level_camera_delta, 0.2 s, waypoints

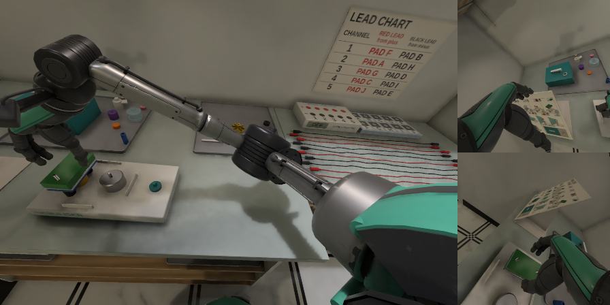R -313 290 245, -1 100 -1, -100 -1 2, 61, tips 15 9 124, 24 84 125, 6 85 125, -10 41 63, -22 40 58. L -498 42 198, 0 100 -1, 50 -1 -86, 96, tips 15 12 123, 21 -106 124, 4 -106 125, -13 -107 122, -28 -104 102. Base. Head -31 33. Camera 1221, 8 69 72, 99 -11 0

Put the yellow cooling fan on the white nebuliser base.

R524457518500505500499t500500500i500500500m500500500r500500502l500500500 L500500500
